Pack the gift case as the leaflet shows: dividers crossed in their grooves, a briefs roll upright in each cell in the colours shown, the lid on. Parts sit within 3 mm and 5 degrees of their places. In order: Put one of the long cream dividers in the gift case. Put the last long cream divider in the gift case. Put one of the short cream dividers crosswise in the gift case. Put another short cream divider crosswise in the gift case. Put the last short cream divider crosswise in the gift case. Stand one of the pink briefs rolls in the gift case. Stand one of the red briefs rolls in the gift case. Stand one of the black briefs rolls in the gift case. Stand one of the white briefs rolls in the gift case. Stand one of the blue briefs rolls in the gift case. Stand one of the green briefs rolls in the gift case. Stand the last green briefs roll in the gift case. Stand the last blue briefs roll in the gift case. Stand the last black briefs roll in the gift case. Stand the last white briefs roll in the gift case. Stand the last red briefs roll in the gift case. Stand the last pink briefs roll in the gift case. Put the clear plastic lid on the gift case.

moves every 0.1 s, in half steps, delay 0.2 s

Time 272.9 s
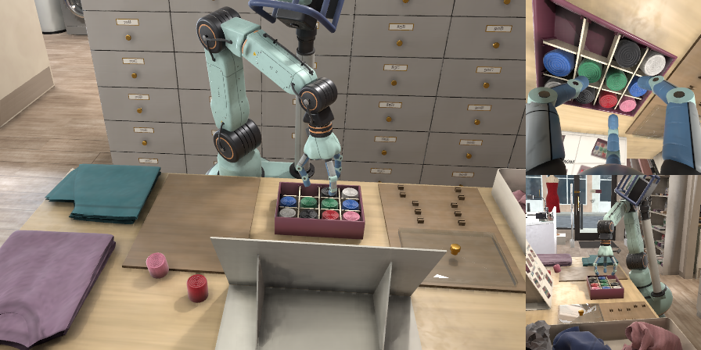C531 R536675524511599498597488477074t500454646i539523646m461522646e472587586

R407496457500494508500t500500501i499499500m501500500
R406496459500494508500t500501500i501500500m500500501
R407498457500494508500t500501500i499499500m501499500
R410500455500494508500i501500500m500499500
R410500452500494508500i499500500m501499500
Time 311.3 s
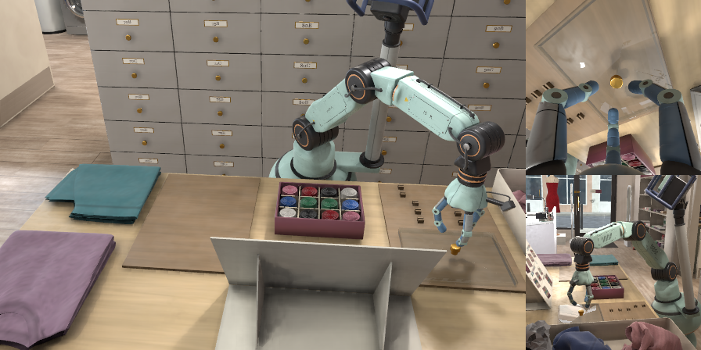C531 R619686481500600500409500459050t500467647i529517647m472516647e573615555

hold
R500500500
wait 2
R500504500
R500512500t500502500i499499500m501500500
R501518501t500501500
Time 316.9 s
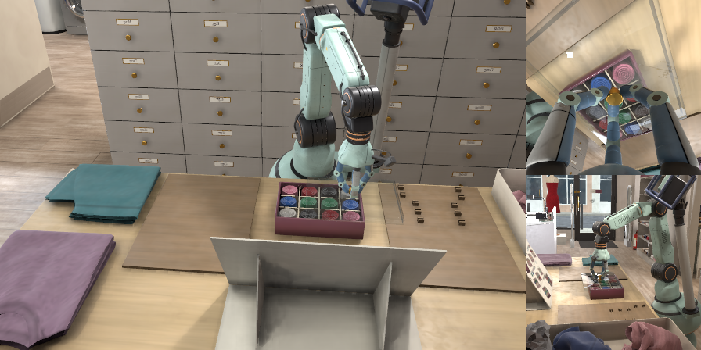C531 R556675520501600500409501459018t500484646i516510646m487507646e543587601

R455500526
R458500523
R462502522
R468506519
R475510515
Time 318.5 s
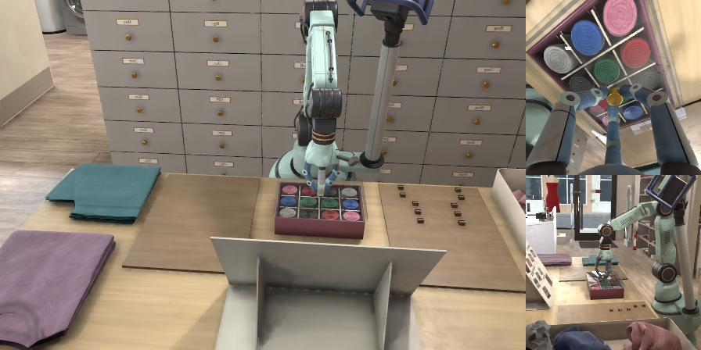C531 R541681528500600500408500460018t500484646i517509646m487508646e544586609

R501504501
R500504500
R500504500
R500504500
R500504500
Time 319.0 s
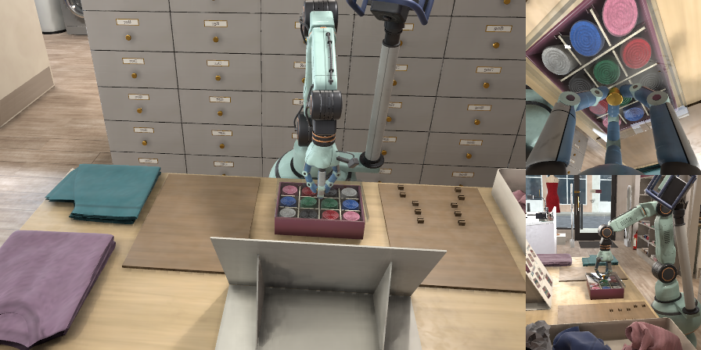C531 R541682528500600500408500460018t500484646i517509646m487508646e544586608

R500506500
R500498500t501517491i479487487
hold
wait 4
R500498500500502500500
R499498501499504499500
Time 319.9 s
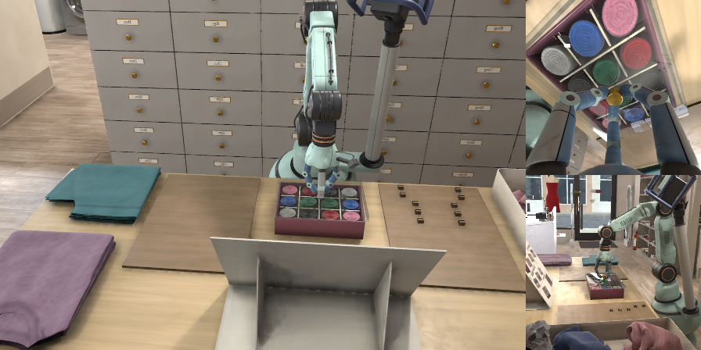C531 R541682528500600500408500460018t500484646i517509646m487508646e544586608

hold
R500498503500502500500
R500498503500504500500
hold
R499498501500502500500
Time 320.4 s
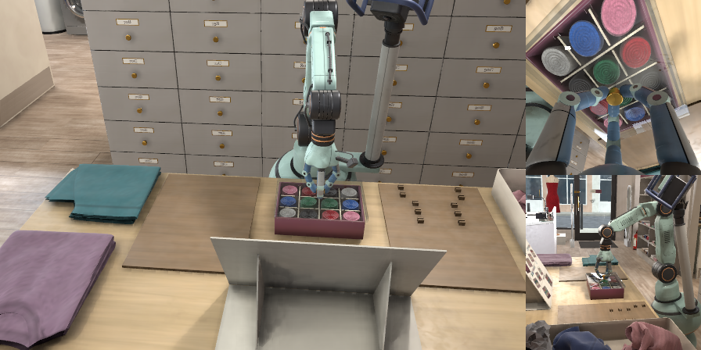C531 R541682528501600499407501463018t500484646i517509646m487508646e544586609

R500500500t501517491i478487487m518490489
Rt501517491
Rt501517491
R500498500t501517491
Rt501517491
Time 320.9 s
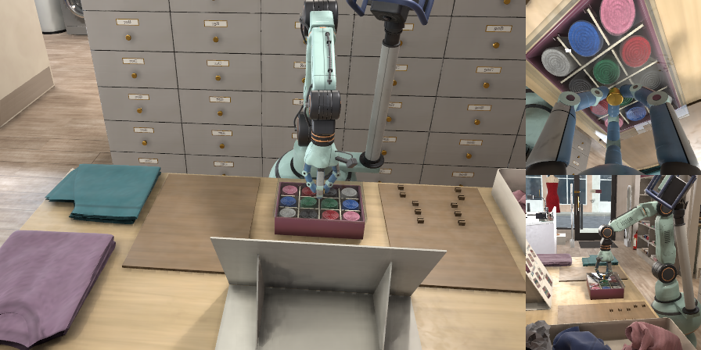C531 R541682528501600499407501464018t500484646i517509646m487508646e544586609

Rt501517491
Rt501517491
R501498499t501517491i477487486
R500498497499500499500t501517491
Rt501517491
Rt502517491m518490489
R500500500t502517491
Rt502517491
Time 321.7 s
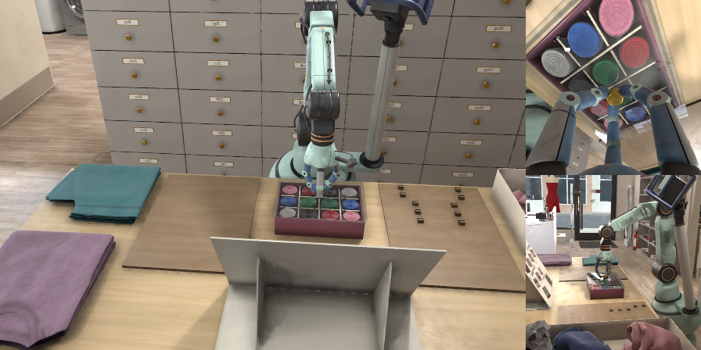C531 R541682528502600499407501464018t500484646i517510646m487508646e544586609

R500502500t502517491
Rt502517491
Rt502517491
R500500500t502517491
Rt502517491m517490489
R500500500t502516491
Rt502516491
Rt502516491
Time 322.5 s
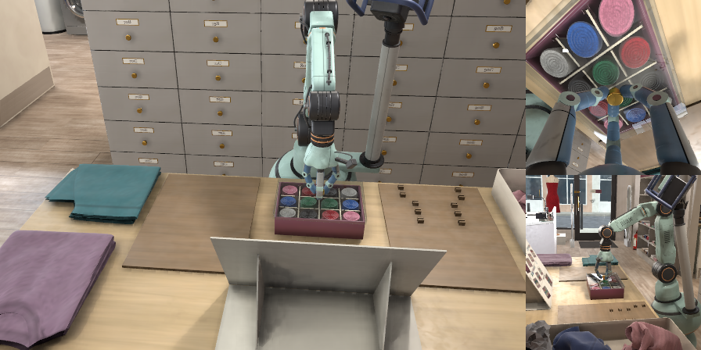C531 R540682528502600499407501464018t500484646i517510646m487508646e544586609

Rt502516491
Rt502516491
Rt502516492
Rt502516492m517490490
Rt502516492
Rt502516492
R500500500500498500500t502516492
Rt502516492
R500500500t502516491i476486485
R500502500499498499500t502516491
Rt502516491
R500502500t502516492i477487486
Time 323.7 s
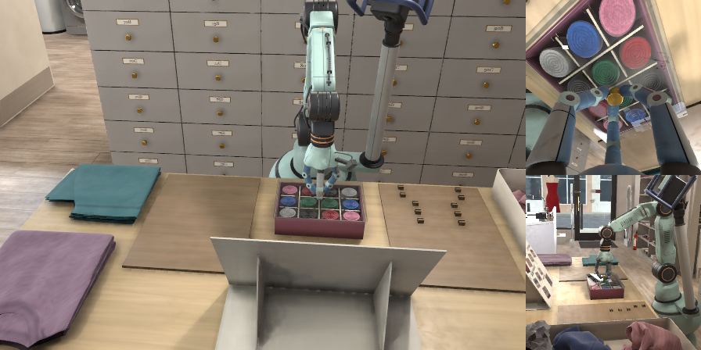C531 R541683528502600498408501462018t500484646i516510646m487507646e544586608

R500502500t502516492m517491490
R500502500t502516492
R500502500t502516492
R499502499t502516492
R499502499t502516492
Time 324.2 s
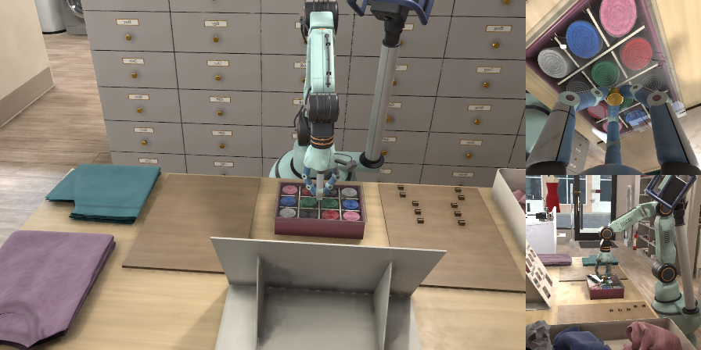C531 R541684528502600498408501462018t500484646i516510646m487508646e544586608

R500502500t502516492i476486485
R500502500t502516492
R500502500t502516492i477486486
R500502500t502516492
Rt502516492
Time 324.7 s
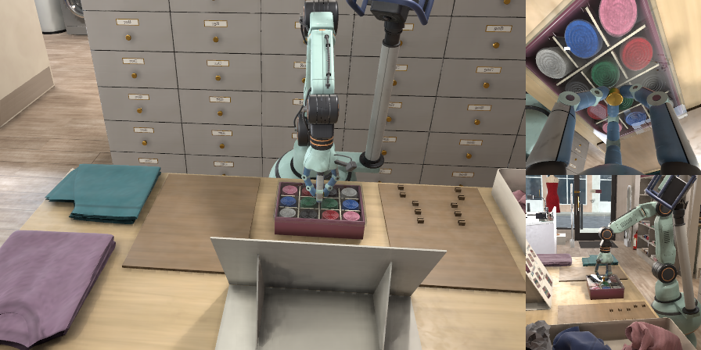C531 R540685528502600498408501462018t500484646i516510646m487507646e544586608

R500502500t502516492
Rt502516492
Rt502516491i478487486
R500504500t502516491
Rt502516492
R500498500t502516492
Rt502516492m517492490
Rt502516492i478486486
Rt502516492
Rt502516492
Rt502516492
Rt502516492
R500502500t502516492
R500506500t502516491
R501510499t502516491
Rt502516492
Rt502516492
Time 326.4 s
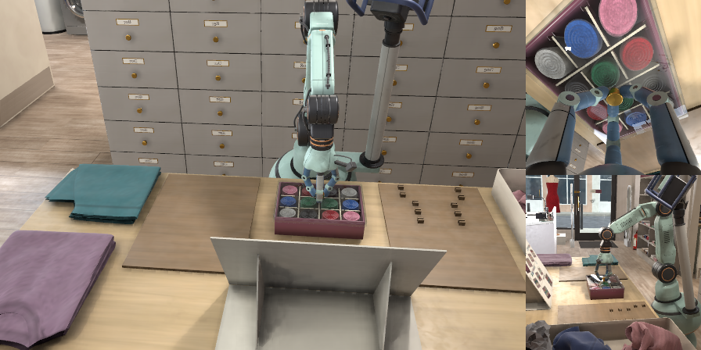C531 R541685528502600498408501462018t500484646i516510646m486508645e544586608

R500510500t502516492m517492491
Rt502516492
Rt502516492
Rt502516492
Rt502516492
Rt502516492
Rt502516492
Rt502516492
Rt502516492
Rt502516492
Rt502516492
Rt502516492
Rt502516492
R500514500t502516492
R500516500t502516492m517493491
R500516500i479487487m520489488
R500518500
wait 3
R501518499
hold
hold
R501504499
R501504499
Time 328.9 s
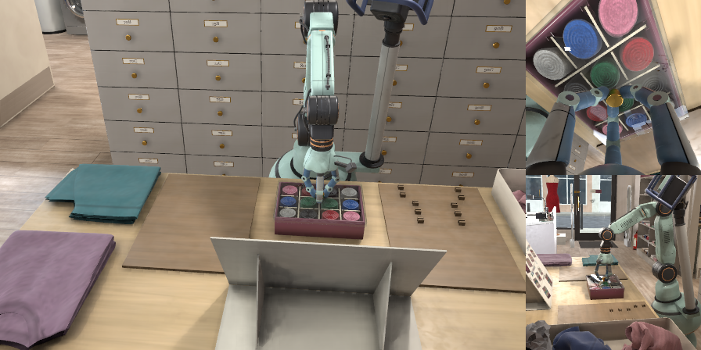C531 R540686528502600498408501462017t500484646i516510645m486507645e544586607

R500504500
R501500501
R501498501
R500496500
R500496500
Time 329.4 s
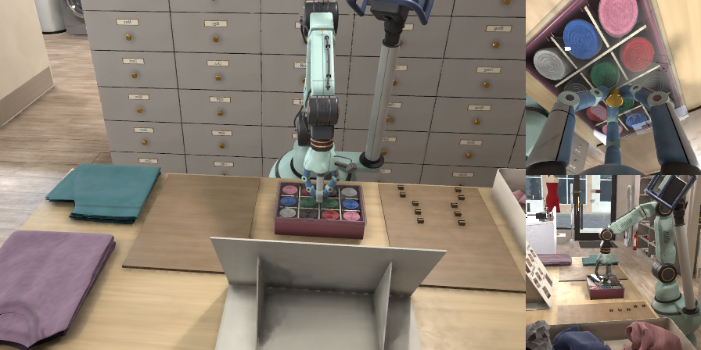C531 R541686528502600498408501462018t500484646i516510646m486507645e544586608

R500498500t500513494i484490491m515492491
R500500500t500504498i494496497m505497497
Rt500499500i501500500m499501500
Rt500497500i502502500m497502500
Rt500495500i504502500m496502500
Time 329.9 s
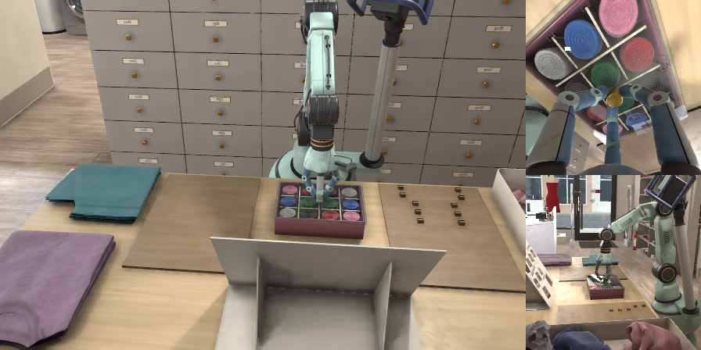C531 R541685528502600498408501462021t500482646i517511646m485507646e544586608

Rt500491500i507504500m492506500
Rm493505501
Ri503501500
Rt500494500i504502500m494504500
R500496500m496503500
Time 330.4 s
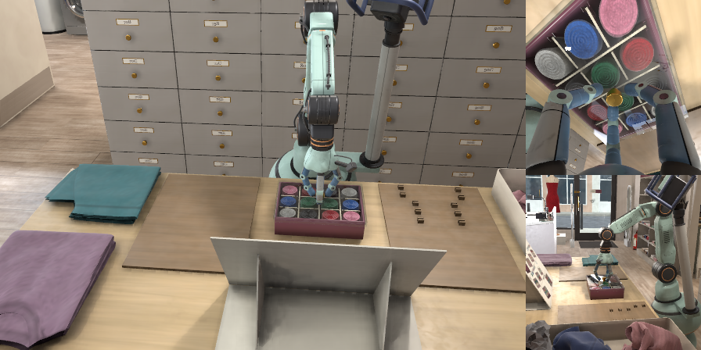C531 R541685528502600498408501462039t500473646i524514646m477513646e544586608

R500492500t500495500i505502500m495503500
R501482501
R500474503t500494500i506503500m494503500
R500460506t500487500i511507500m489507500
R502448510501500501500t500494500i505503500m495503500
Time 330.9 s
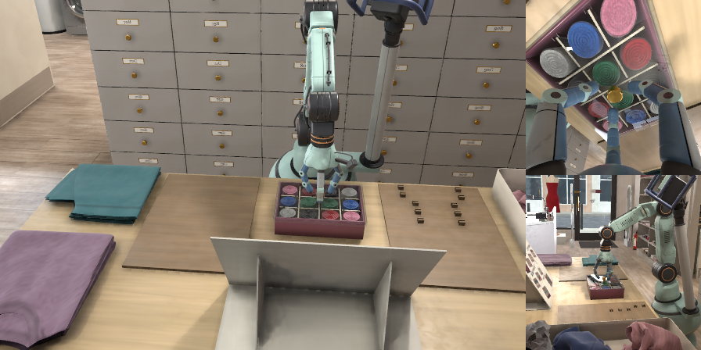C531 R541681528502600498408501462051t500466646i529517646m471516646e544586610

R503438514t500487500i512507500m488507500
R503432517501500501500t500495500i505503500m495503500
R502436518t500484500i514508500m486508500
R500444520501500501500t500496500i504503500m496503500
R502456518503500503500t500486500i513507500m487508500
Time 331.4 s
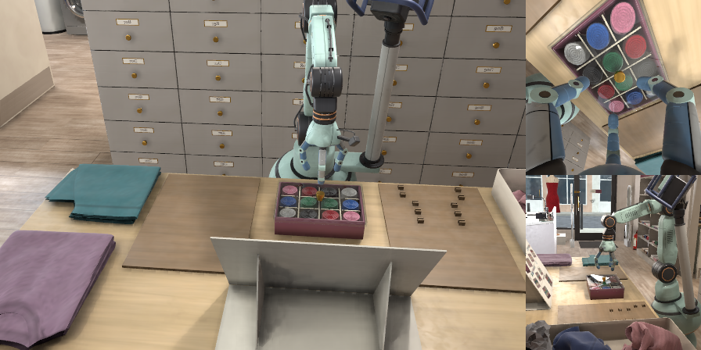C531 R541663533501600499408500462087t500448647i544526647m456525647e544585618

R502464516t500479500i519511500m481511500
R500472511t500475501i524514500m476514500
R500480508
R501490504t500492500i509505499m491505499
Rt500495499
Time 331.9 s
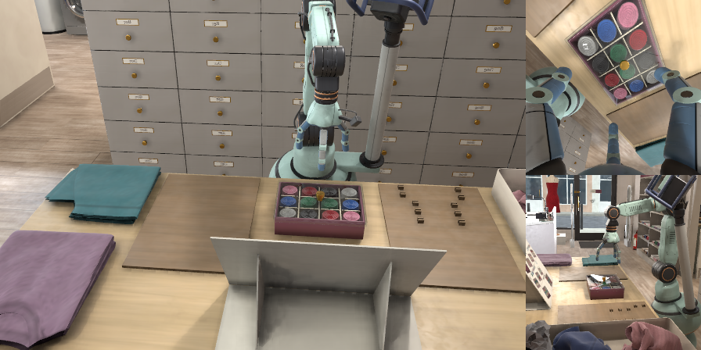C531 R541655536500600499408500462142t500421648i570540647m430541647e544585623

hold
Rt500499499
hold
hold
hold
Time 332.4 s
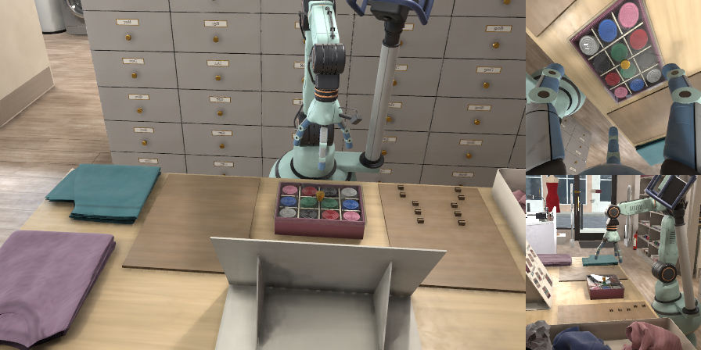C531 R542655536500600500408500462142t500418647i571541647m429541647e544585623

hold
hold
hold
hold
hold
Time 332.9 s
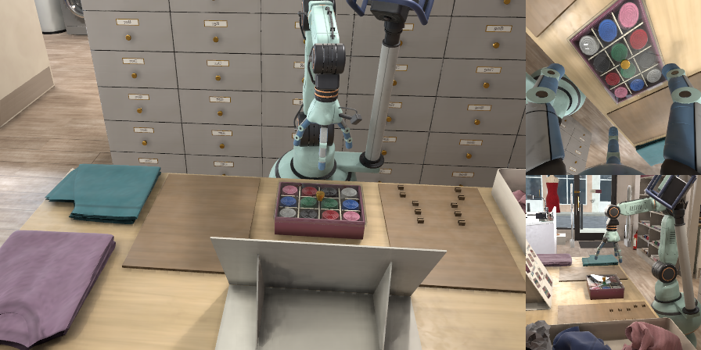C531 R542655536500600500408500462142t500418646i571541647m429541647e544585623

hold
hold
hold
hold
hold
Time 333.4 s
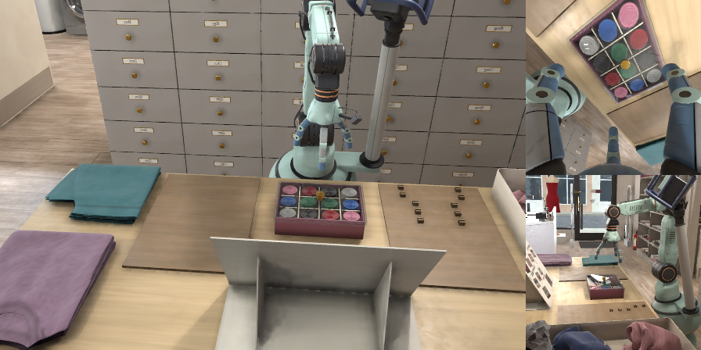C531 R542655536500600500408500462142t500418646i571541647m429541647e544585623

done
